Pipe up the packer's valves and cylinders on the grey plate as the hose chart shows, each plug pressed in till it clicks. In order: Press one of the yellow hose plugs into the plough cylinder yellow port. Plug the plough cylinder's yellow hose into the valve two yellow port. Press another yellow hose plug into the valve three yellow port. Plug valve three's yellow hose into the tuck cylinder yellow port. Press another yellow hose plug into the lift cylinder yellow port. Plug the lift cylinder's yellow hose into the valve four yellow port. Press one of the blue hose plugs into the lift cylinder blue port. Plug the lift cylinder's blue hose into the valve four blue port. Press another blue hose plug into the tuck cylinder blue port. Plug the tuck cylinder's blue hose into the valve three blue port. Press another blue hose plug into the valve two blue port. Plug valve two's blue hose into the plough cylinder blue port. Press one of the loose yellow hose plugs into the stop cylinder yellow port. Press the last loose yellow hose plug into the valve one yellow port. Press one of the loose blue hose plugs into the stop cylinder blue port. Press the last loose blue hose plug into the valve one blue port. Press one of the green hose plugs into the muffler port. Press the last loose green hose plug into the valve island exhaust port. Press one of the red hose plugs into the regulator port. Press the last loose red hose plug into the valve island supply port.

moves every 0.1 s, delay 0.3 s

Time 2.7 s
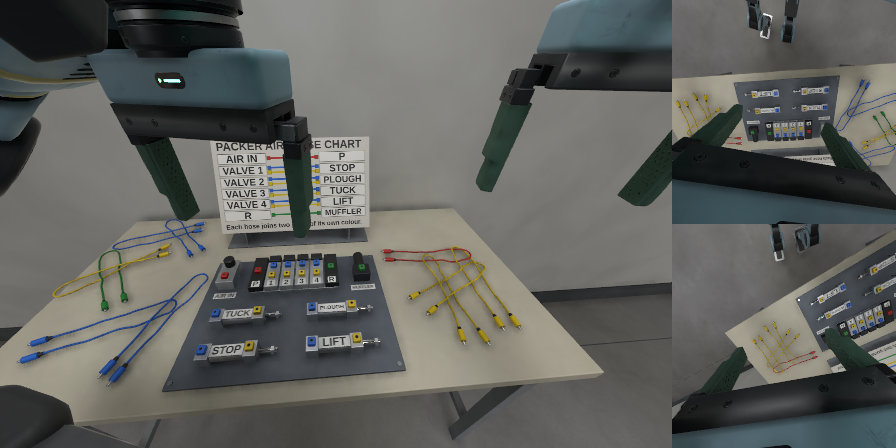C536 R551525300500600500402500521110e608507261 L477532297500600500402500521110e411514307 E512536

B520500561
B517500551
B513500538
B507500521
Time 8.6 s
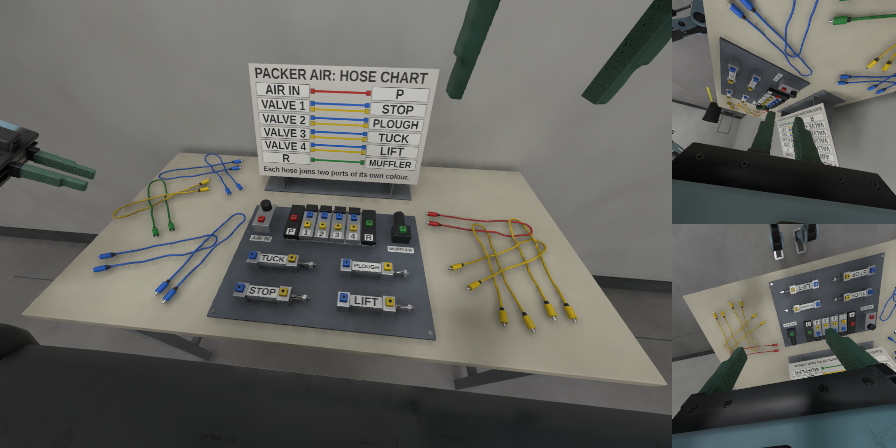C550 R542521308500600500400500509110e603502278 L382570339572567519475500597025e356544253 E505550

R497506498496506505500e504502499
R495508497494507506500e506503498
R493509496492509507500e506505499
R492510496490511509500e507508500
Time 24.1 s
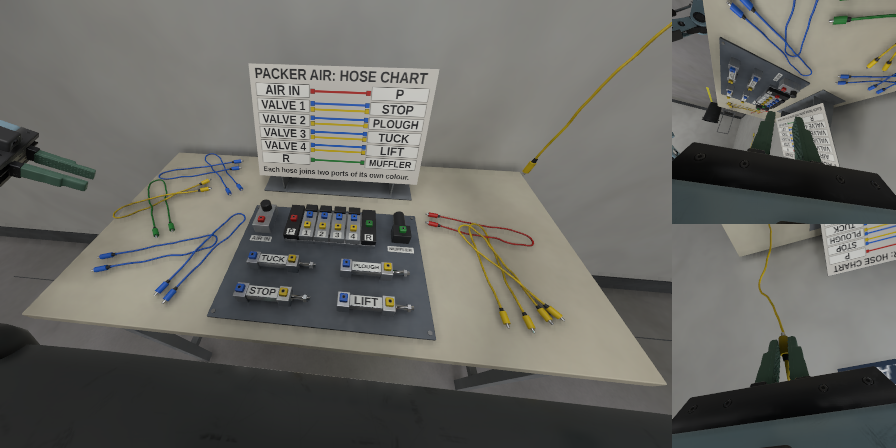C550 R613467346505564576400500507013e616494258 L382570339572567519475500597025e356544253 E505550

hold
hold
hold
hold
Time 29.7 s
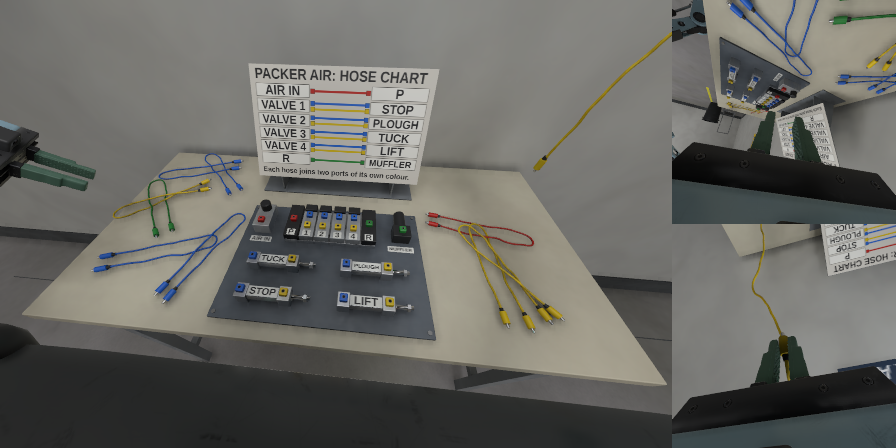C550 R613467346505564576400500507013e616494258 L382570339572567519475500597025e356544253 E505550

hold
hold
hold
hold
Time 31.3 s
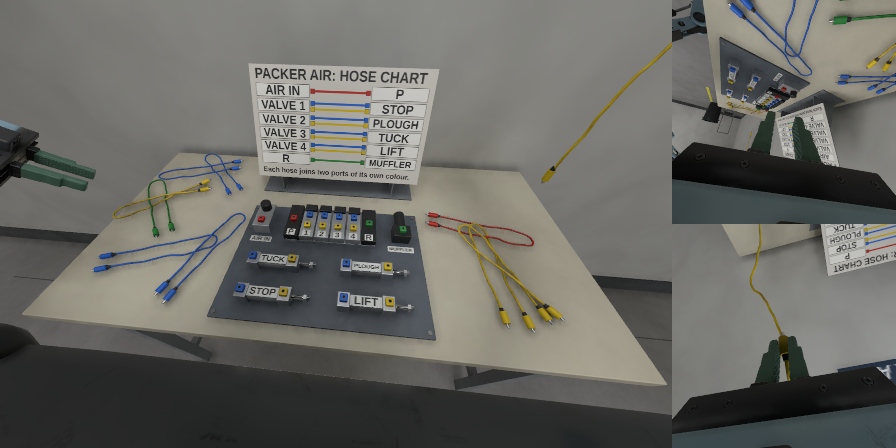C550 R613467346505564576400500507013e616494258 L382570339572567519475500597025e356544253 E505550

hold
hold
hold
hold
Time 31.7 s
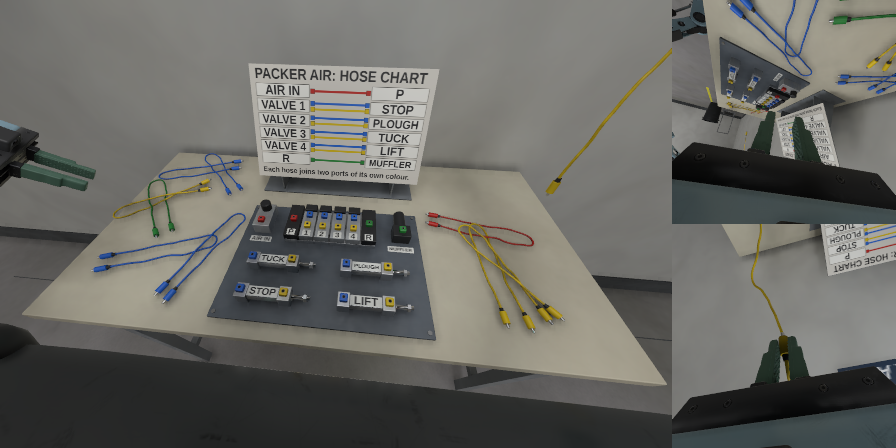C550 R613467346505564576400500507013e616494258 L382570339572567519475500597025e356544253 E505550

hold
hold
hold
hold
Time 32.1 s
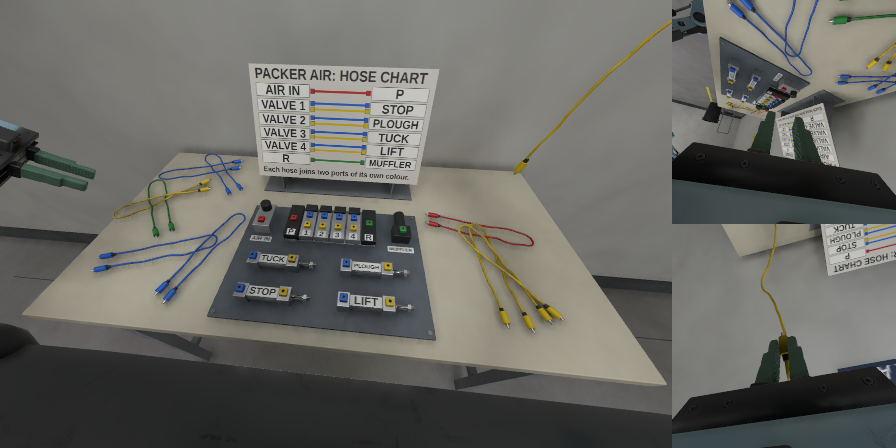C550 R613467346505564576400500507013e616494258 L382570339572567519475500597025e356544253 E505550

hold
hold
hold
hold
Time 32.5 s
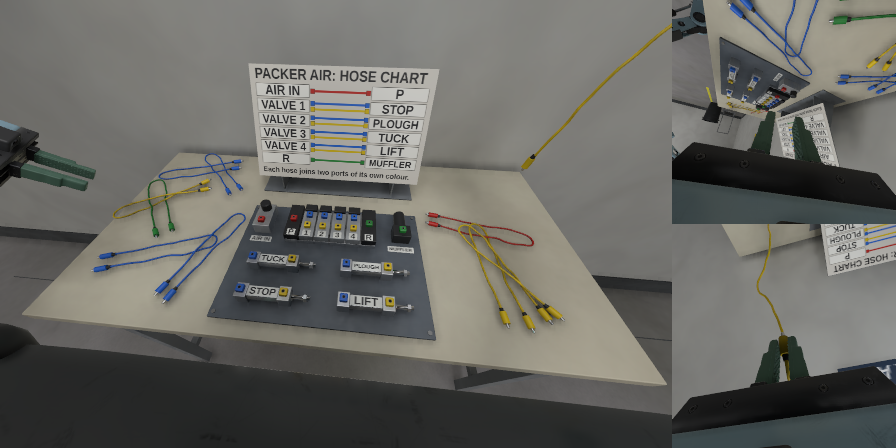C550 R613467346505564576400500507013e616494258 L382570339572567519475500597025e356544253 E505550

hold
hold
hold
hold
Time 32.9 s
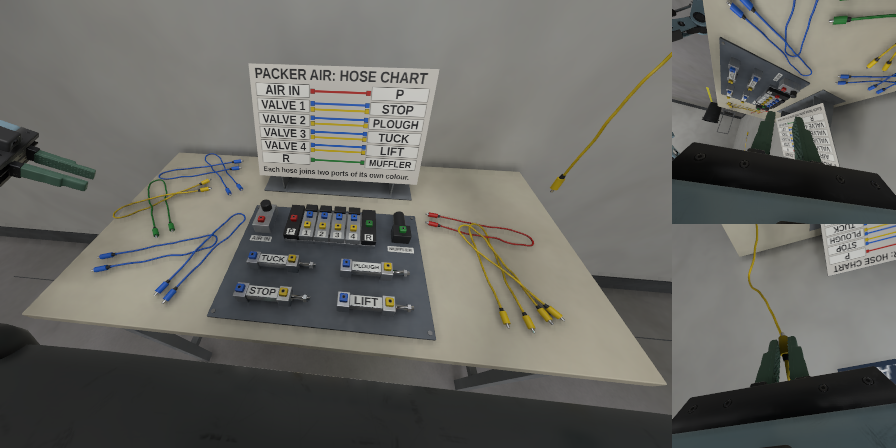C550 R613467346505564576400500507013e616494258 L382570339572567519475500597025e356544253 E505550

hold
hold
hold
hold
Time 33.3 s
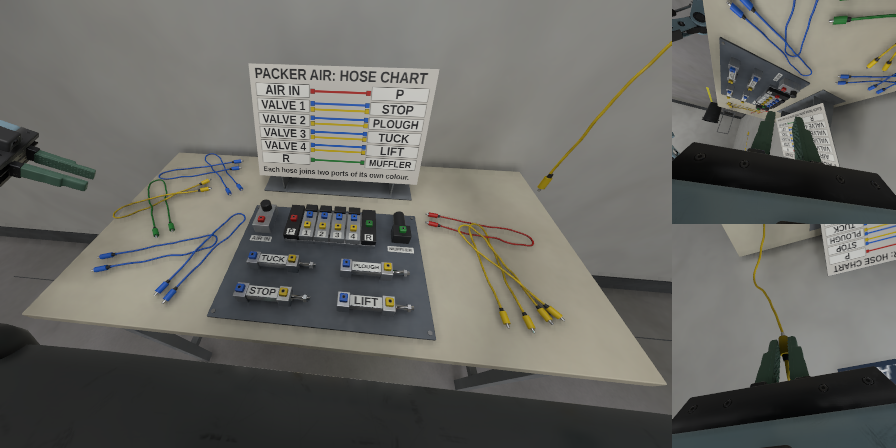C550 R613467346505564576400500507013e616494258 L382570339572567519475500597025e356544253 E505550

hold
hold
hold
hold
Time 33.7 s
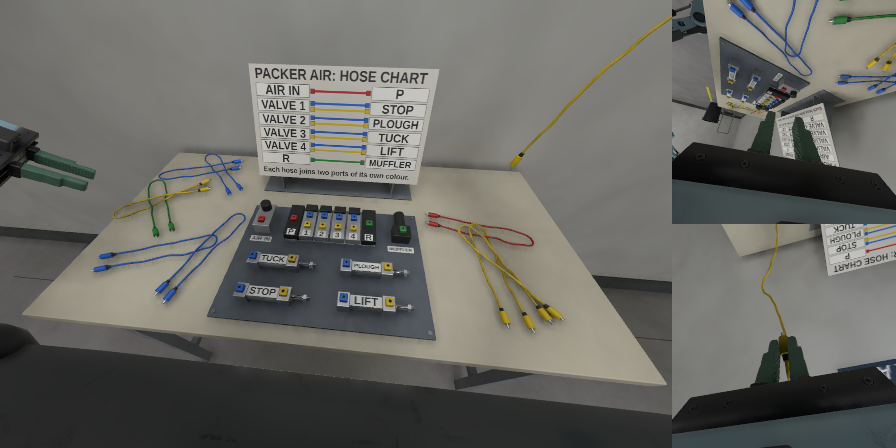C550 R613467346505564576400500507013e616494258 L382570339572567519475500597025e356544253 E505550

hold
hold
hold
hold
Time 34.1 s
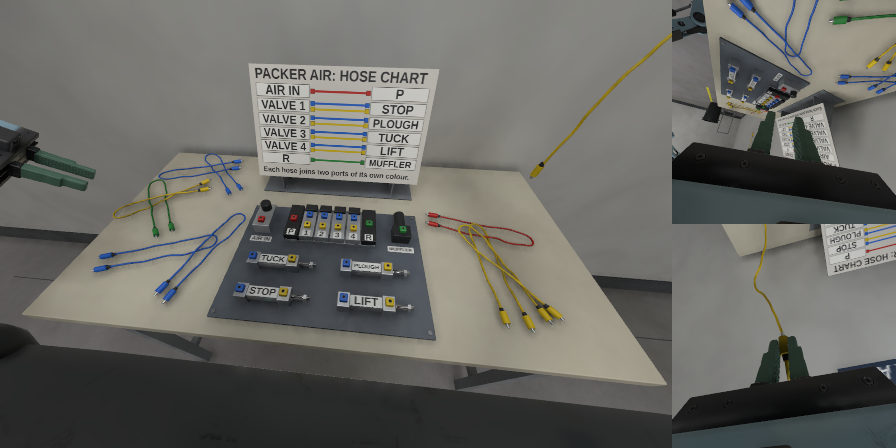C550 R613467346505564576400500507013e616494258 L382570339572567519475500597025e356544253 E505550

hold
hold
hold
hold
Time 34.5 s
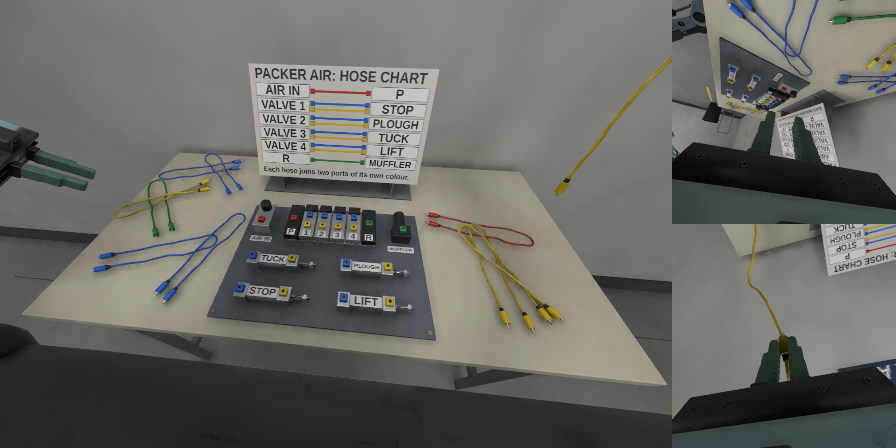C550 R613467346505564576400500507013e616494258 L382570339572567519475500597025e356544253 E505550

hold
hold
hold
hold
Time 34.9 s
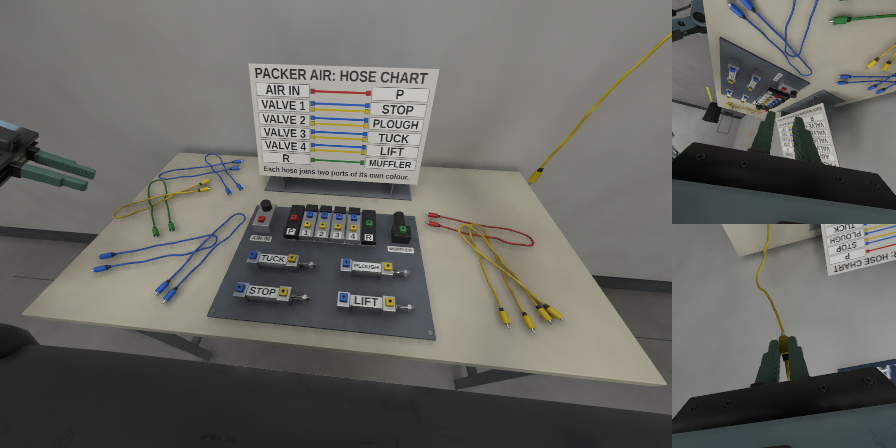C550 R613467346505564576400500507013e616494258 L382570339572567519475500597025e356544253 E505550

hold
hold
hold
hold
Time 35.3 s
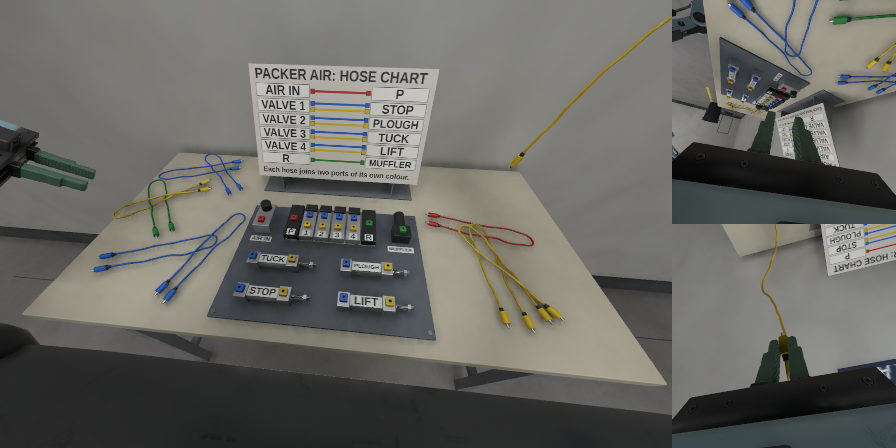C550 R613467346505564576400500507013e616494258 L382570339572567519475500597025e356544253 E505550

hold
hold
hold
hold
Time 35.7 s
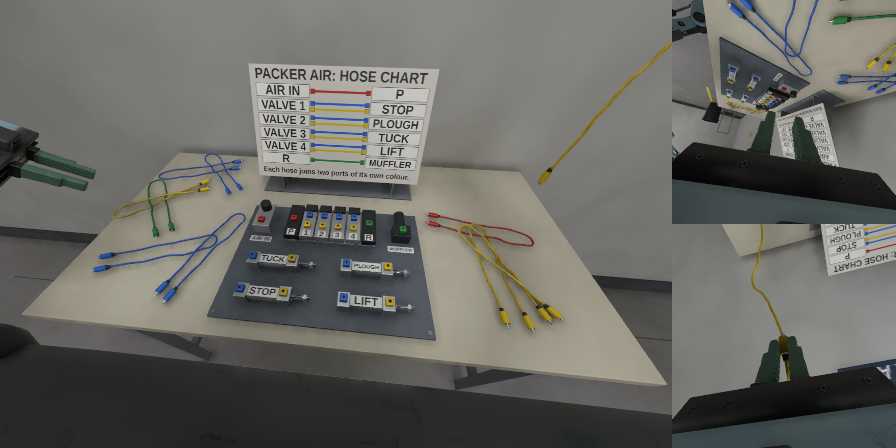C550 R613467346505564576400500507013e616494258 L382570339572567519475500597025e356544253 E505550

hold
hold
hold
hold
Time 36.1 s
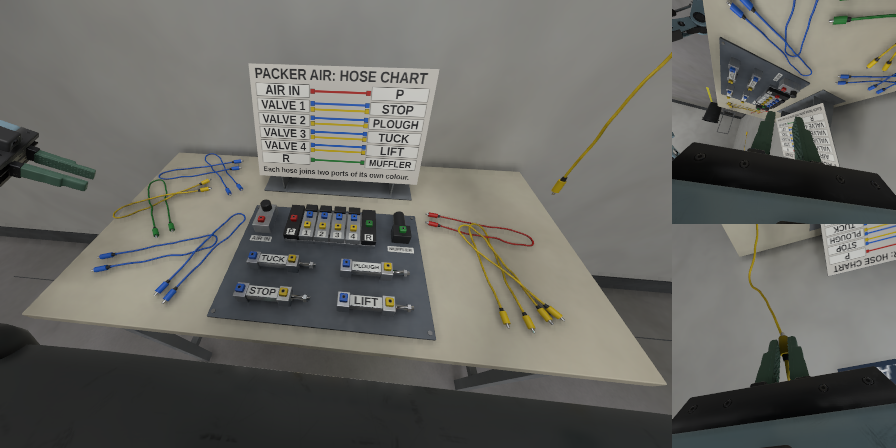C550 R613467346505564576400500507013e616494258 L382570339572567519475500597025e356544253 E505550

hold
hold
hold
hold
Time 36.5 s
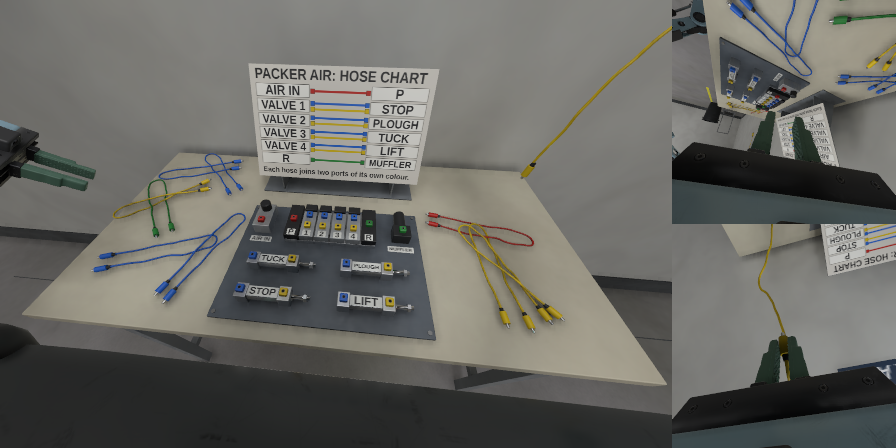C550 R613467346505564576400500507013e616494258 L382570339572567519475500597025e356544253 E505550

hold
hold
hold
hold
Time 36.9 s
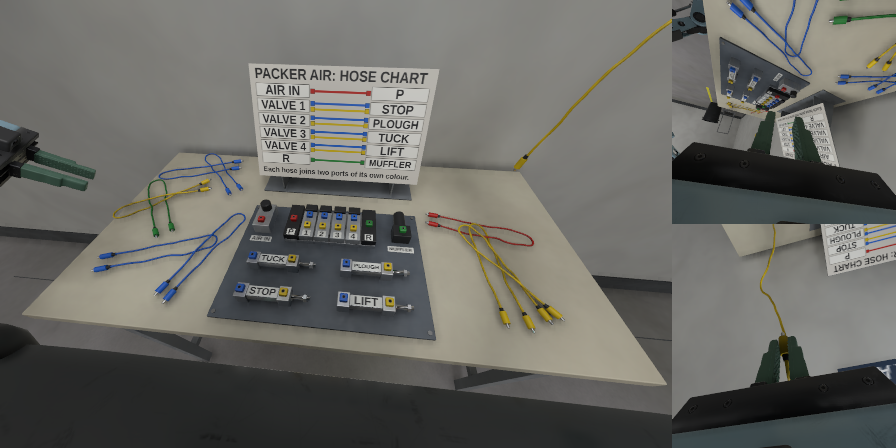C550 R613467346505564576400500507013e616494258 L382570339572567519475500597025e356544253 E505550

hold
hold
hold
hold
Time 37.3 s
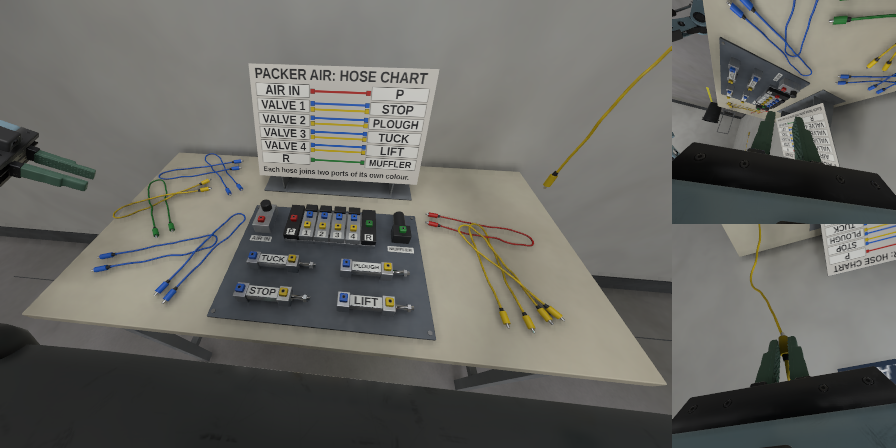C550 R613467346505564576400500507013e616494258 L382570339572567519475500597025e356544253 E505550

hold
hold
hold
hold
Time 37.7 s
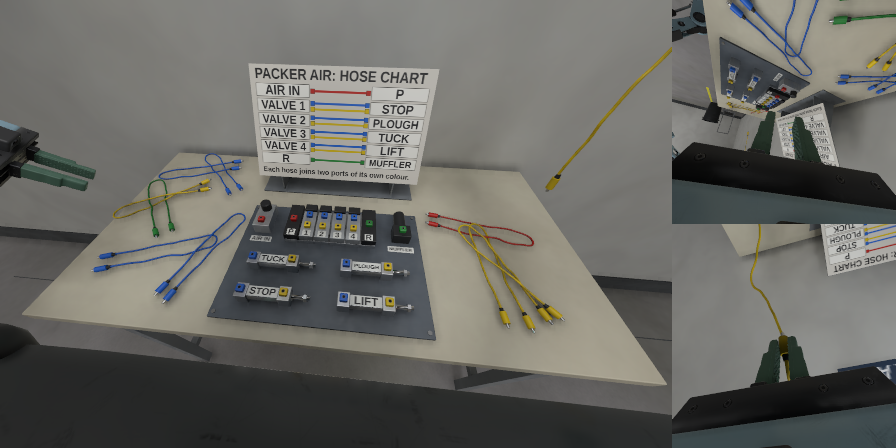C550 R613467346505564576400500507013e616494258 L382570339572567519475500597025e356544253 E505550

hold
hold
hold
hold
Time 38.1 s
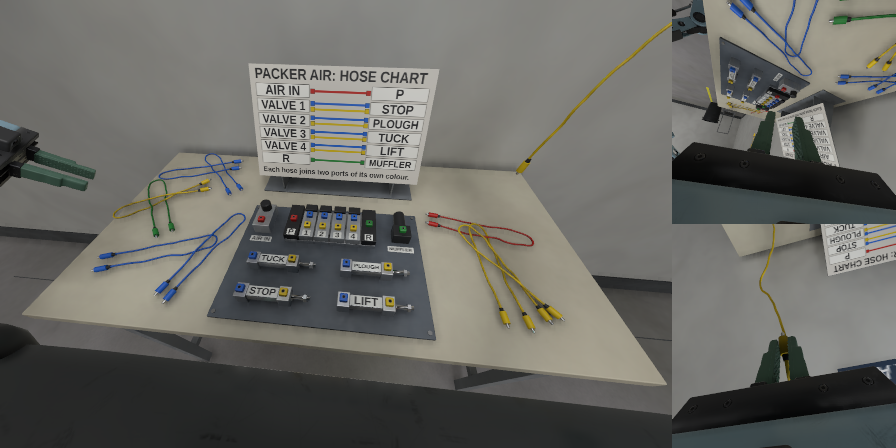C550 R613467346505564576400500507013e616494258 L382570339572567519475500597025e356544253 E505550

hold
hold
hold
hold
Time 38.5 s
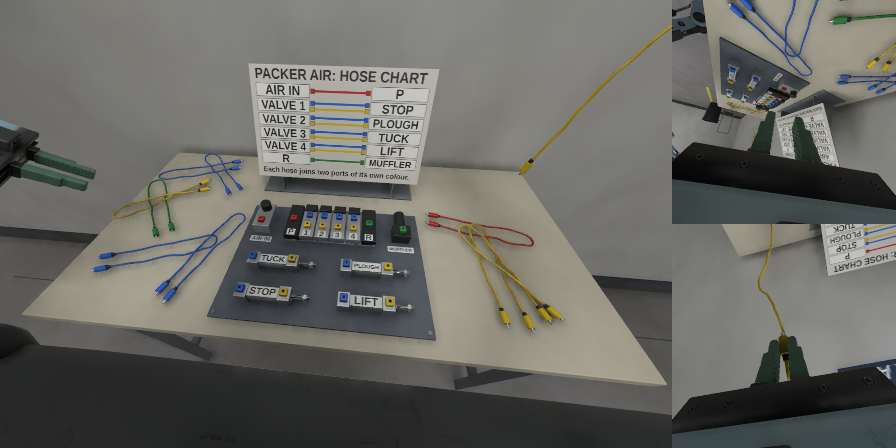C550 R613467346505564576400500507013e616494258 L382570339572567519475500597025e356544253 E505550

hold
hold
hold
hold
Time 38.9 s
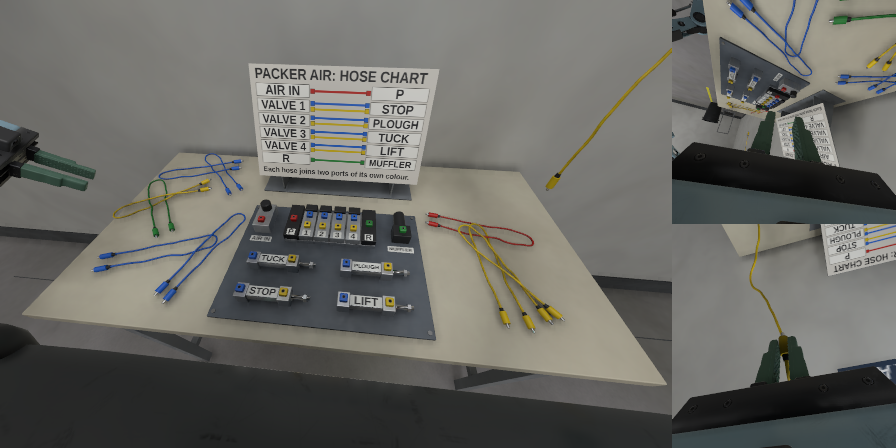C550 R613467346505564576400500507013e616494258 L382570339572567519475500597025e356544253 E505550

hold
hold
hold
hold
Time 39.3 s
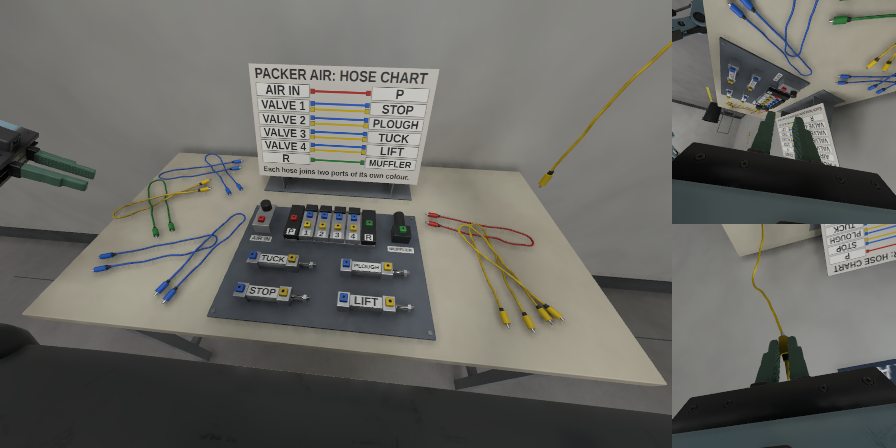C550 R613467346505564576400500507013e616494258 L382570339572567519475500597025e356544253 E505550

hold
hold
hold
hold
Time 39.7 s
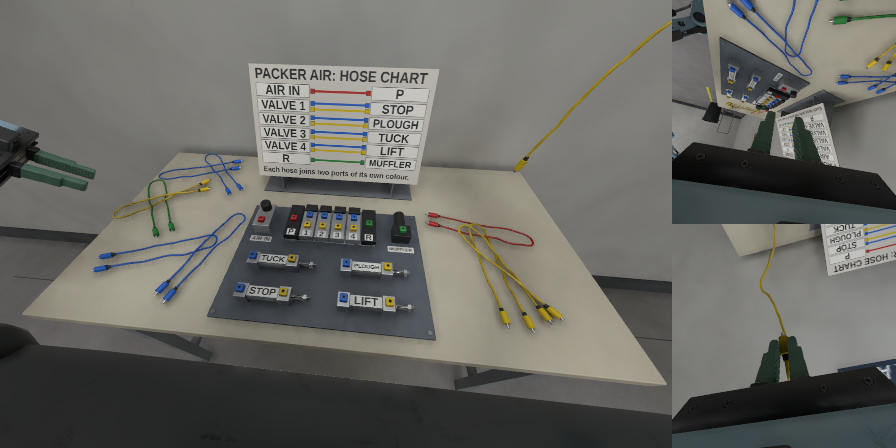C550 R613467346505564576400500507013e616494258 L382570339572567519475500597025e356544253 E505550

hold
hold
hold
hold
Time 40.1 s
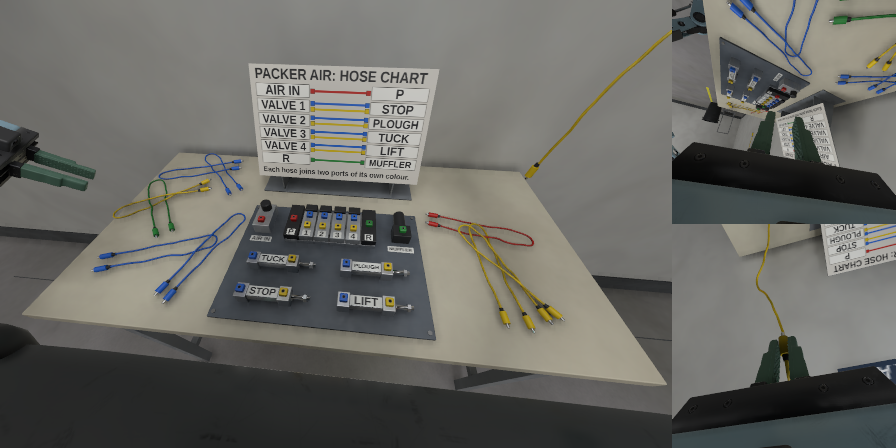C550 R613467346505564576400500507013e616494258 L382570339572567519475500597025e356544253 E505550

hold
hold
hold
hold
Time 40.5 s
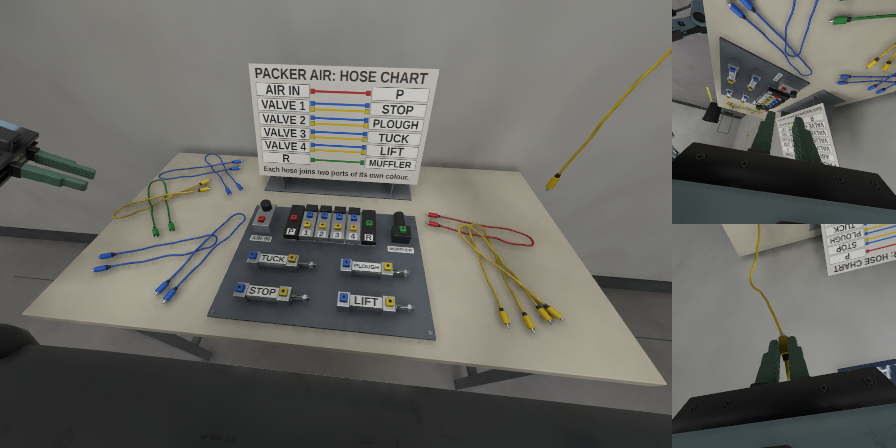C550 R613467346505564576400500507013e616494258 L382570339572567519475500597025e356544253 E505550

hold
hold
hold
hold
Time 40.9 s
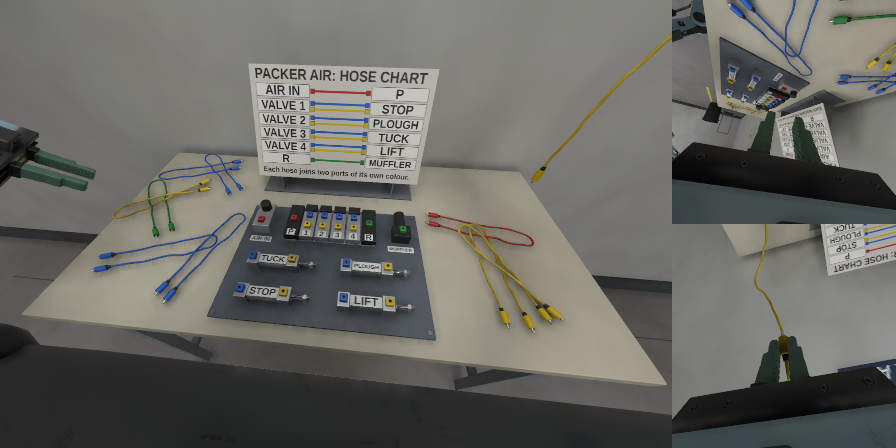C550 R613467346505564576400500507013e616494258 L382570339572567519475500597025e356544253 E505550

hold
hold
hold
hold
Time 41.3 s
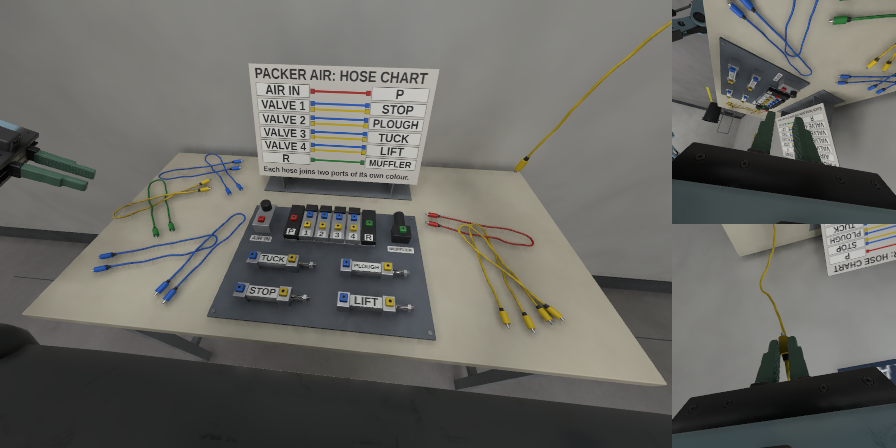C550 R613467346505564576400500507013e616494258 L382570339572567519475500597025e356544253 E505550

hold
hold
hold
hold
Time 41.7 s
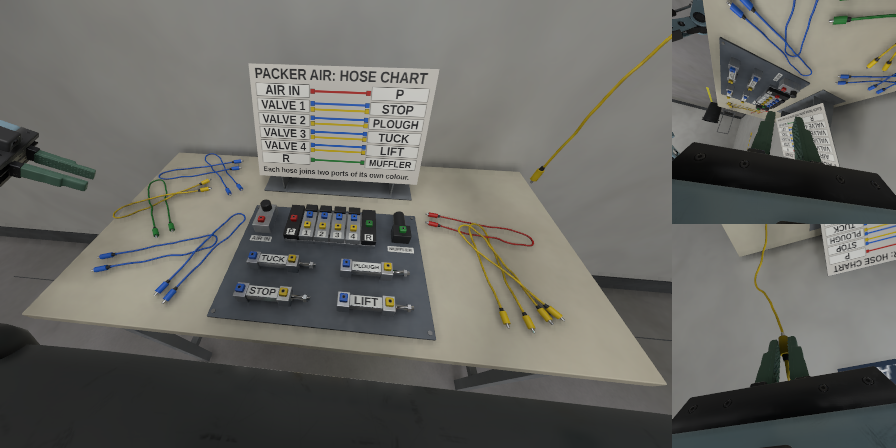C550 R613467346505564576400500507013e616494258 L382570339572567519475500597025e356544253 E505550

hold
hold
hold
hold
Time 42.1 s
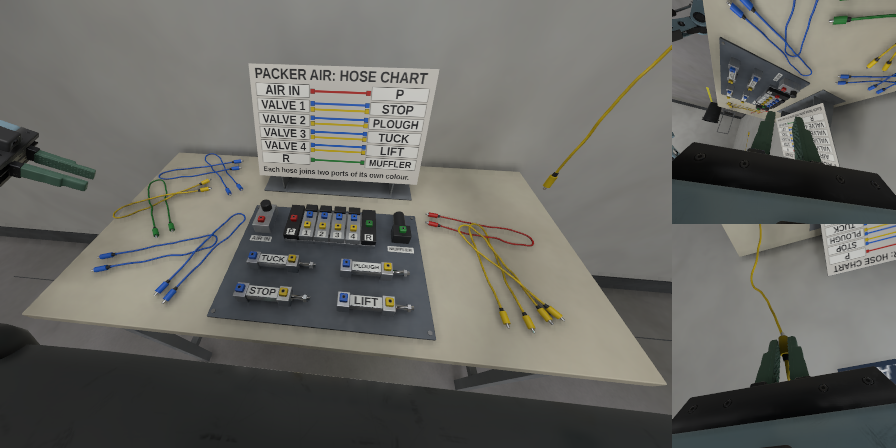C550 R613467346505564576400500507013e616494258 L382570339572567519475500597025e356544253 E505550

hold
hold
hold
hold
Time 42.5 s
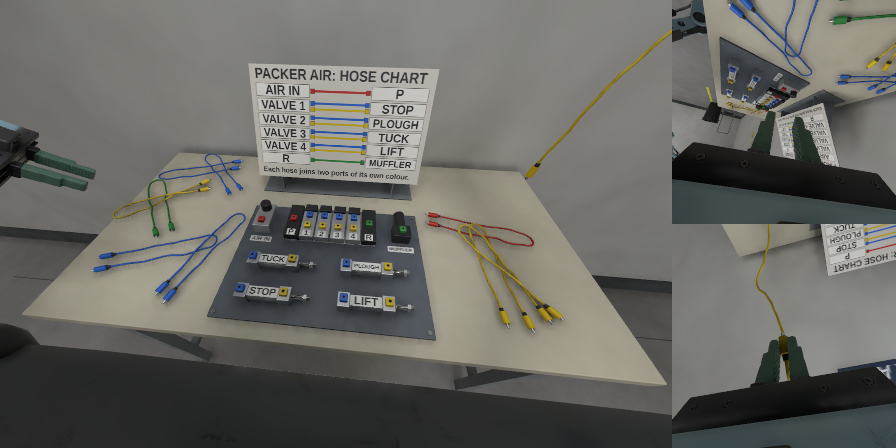C550 R613467346505564576400500507013e616494258 L382570339572567519475500597025e356544253 E505550

hold
hold
hold
hold
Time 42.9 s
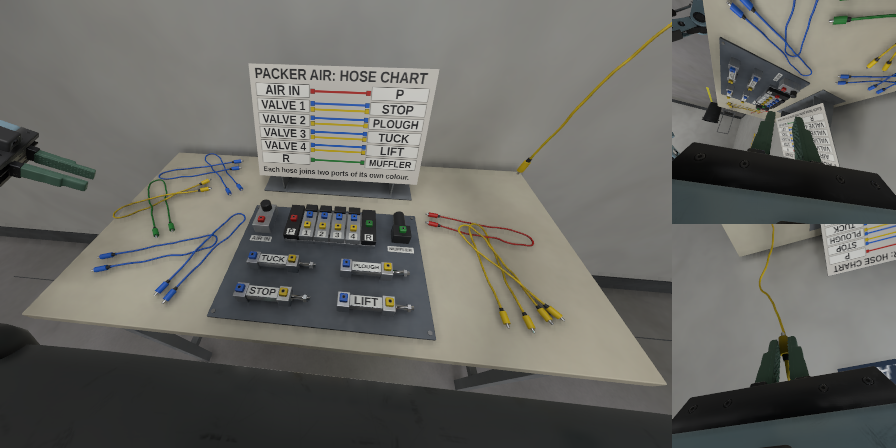C550 R613467346505564576400500507013e616494258 L382570339572567519475500597025e356544253 E505550

hold
hold
hold
hold
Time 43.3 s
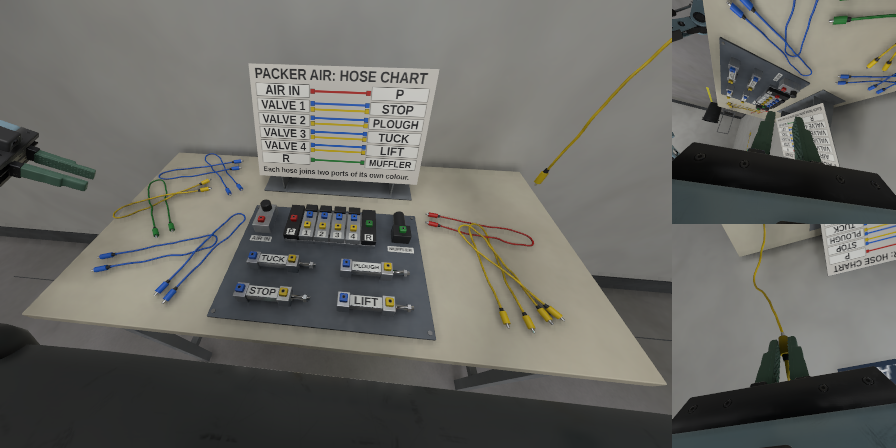C550 R613467346505564576400500507013e616494258 L382570339572567519475500597025e356544253 E505550

hold
hold
hold
hold
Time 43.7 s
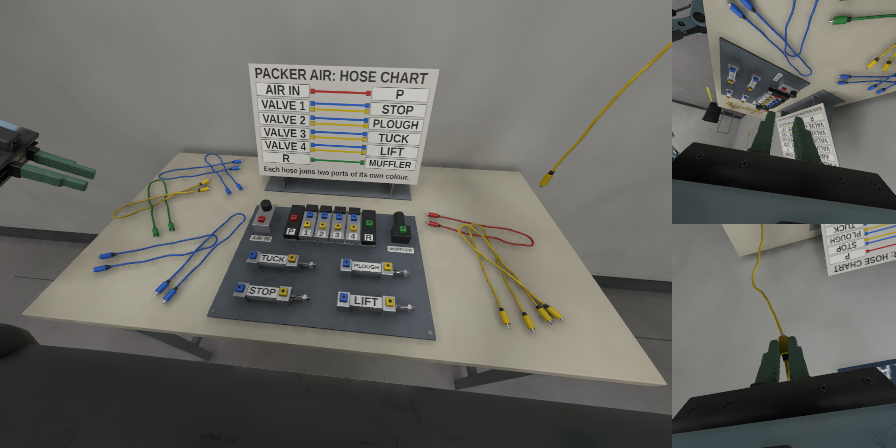C550 R613467346505564576400500507013e616494258 L382570339572567519475500597025e356544253 E505550

hold
hold
hold
hold
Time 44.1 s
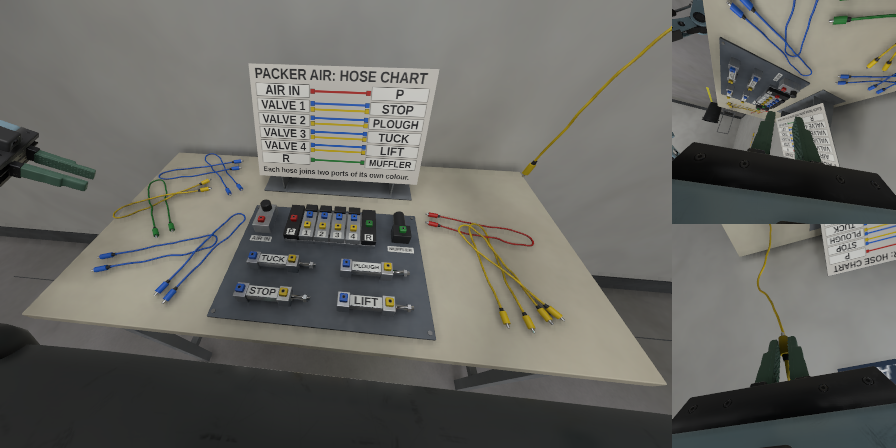C550 R613467346505564576400500507013e616494258 L382570339572567519475500597025e356544253 E505550

hold
hold
hold
hold
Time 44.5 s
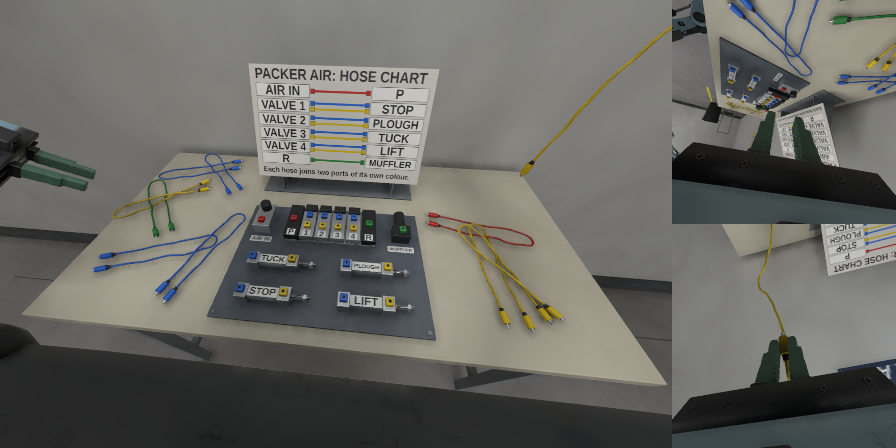C550 R613467346505564576400500507013e616494258 L382570339572567519475500597025e356544253 E505550

hold
hold
hold
hold
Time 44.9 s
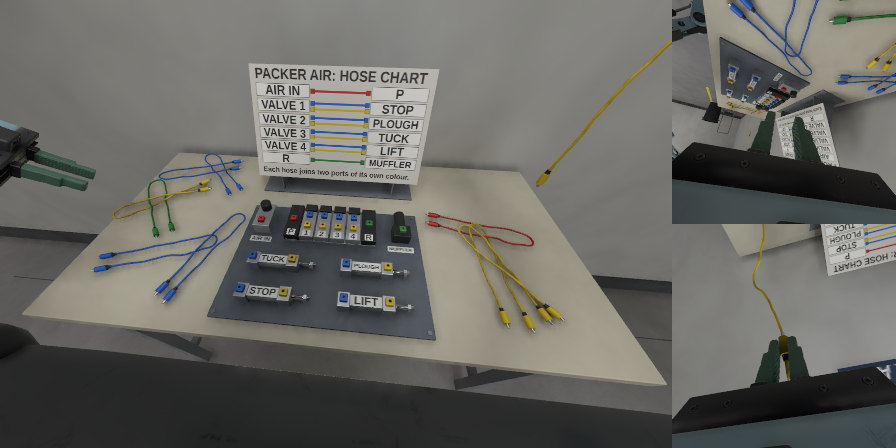C550 R613467346505564576400500507013e616494258 L382570339572567519475500597025e356544253 E505550

hold
hold
hold
hold
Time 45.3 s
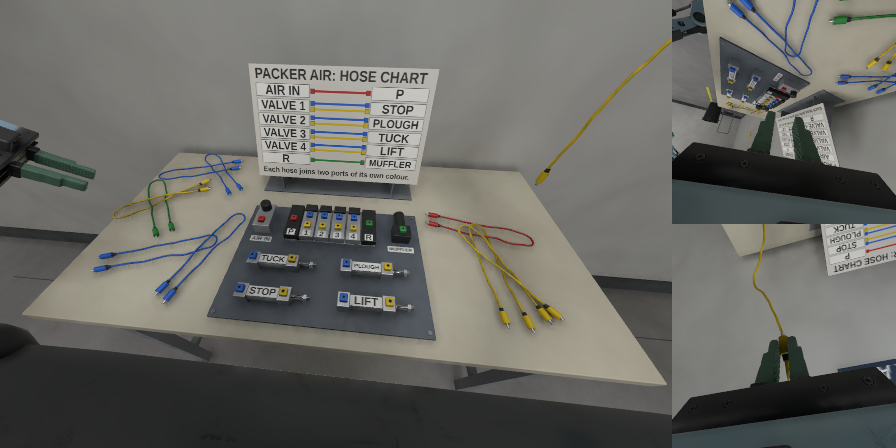C550 R613467346505564576400500507013e616494258 L382570339572567519475500597025e356544253 E505550

hold
hold
hold
hold
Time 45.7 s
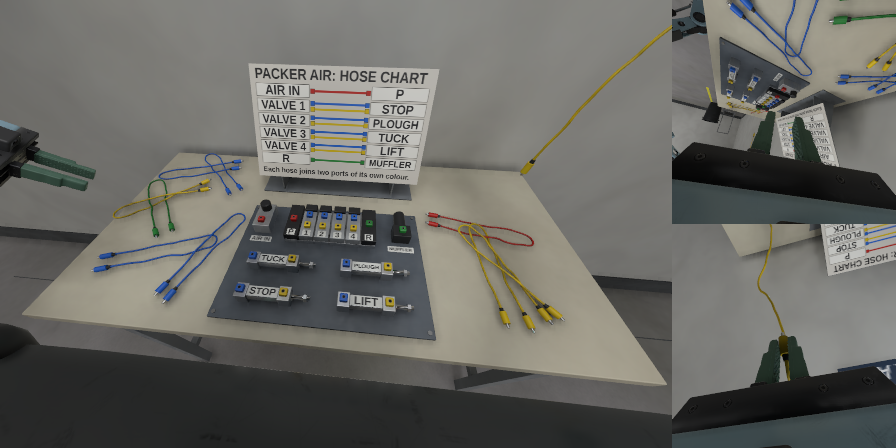C550 R613467346505564576400500507013e616494258 L382570339572567519475500597025e356544253 E505550

hold
hold
hold
hold
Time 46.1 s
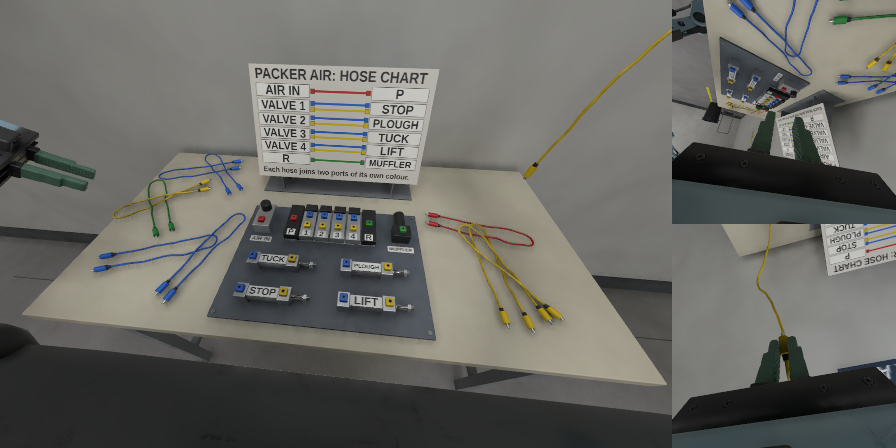C550 R613467346505564576400500507013e616494258 L382570339572567519475500597025e356544253 E505550

hold
hold
hold
hold
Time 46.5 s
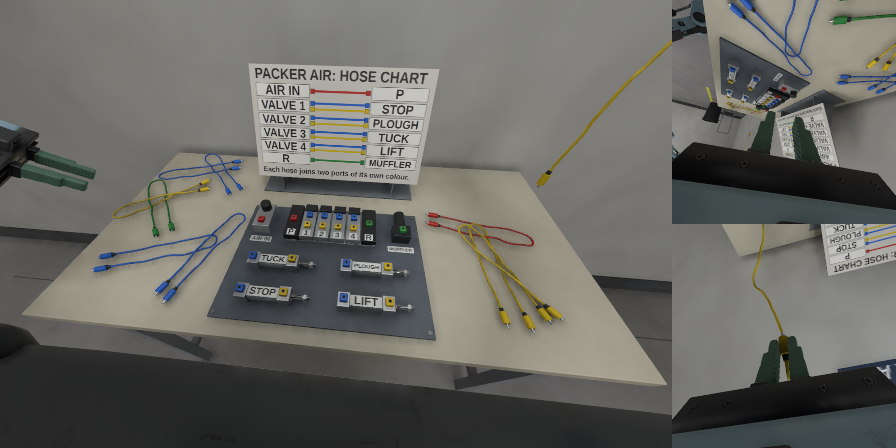C550 R613467346505564576400500507013e616494258 L382570339572567519475500597025e356544253 E505550

hold
hold
hold
hold
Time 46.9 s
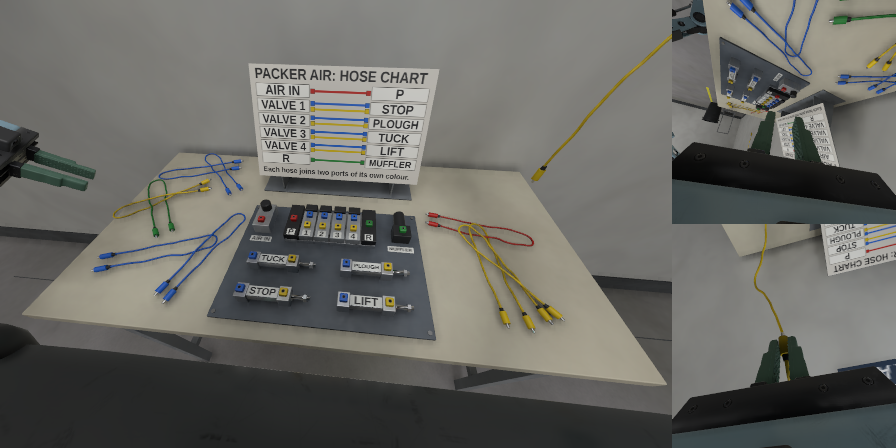C550 R613467346505564576400500507013e616494258 L382570339572567519475500597025e356544253 E505550

hold
hold
hold
hold
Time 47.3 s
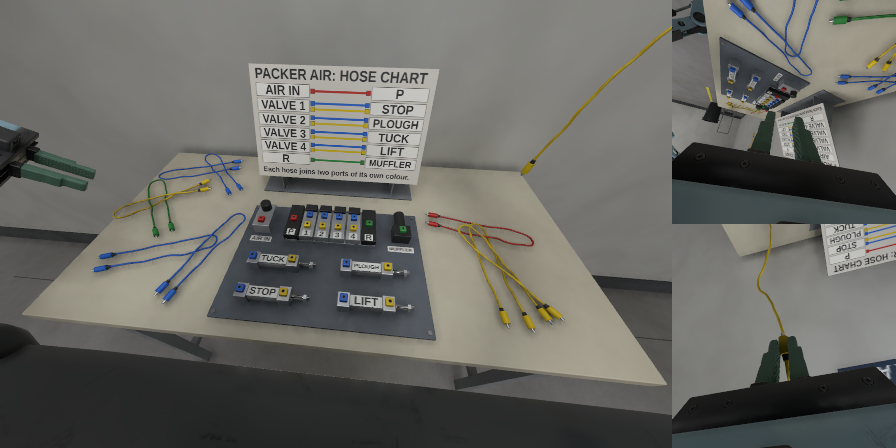C550 R613467346505564576400500507013e616494258 L382570339572567519475500597025e356544253 E505550

hold
hold
hold
hold
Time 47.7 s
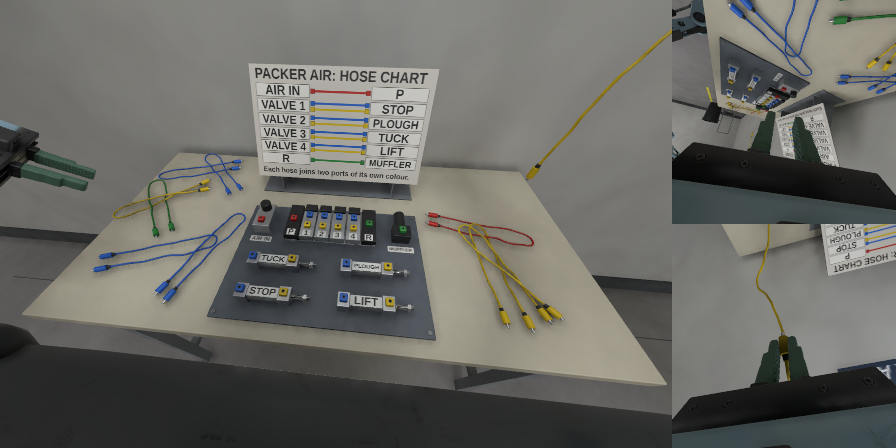C550 R613467346505564576400500507013e616494258 L382570339572567519475500597025e356544253 E505550

hold
R505508500
R511516499
R519525499
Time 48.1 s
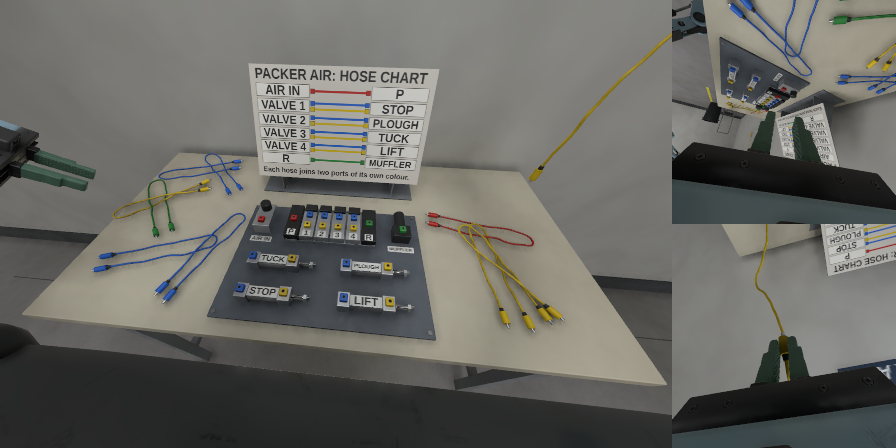C550 R613467346505564576400500507013e616494258 L382570339572567519475500597025e356544253 E505550

R523533498
R524542498
R524548498
R520551498e525532481
